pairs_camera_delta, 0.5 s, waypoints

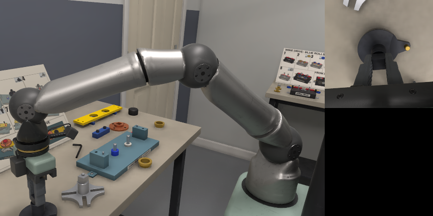R -290 206 661, -8 94 33, 72 28 -63, 20. Camera 1360, 8 -94 -33

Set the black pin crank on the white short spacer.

position x=+3 y=-22 z=-9 rotation rx=-0.1 ry=-0.1 rz=+0.0 grip=-19
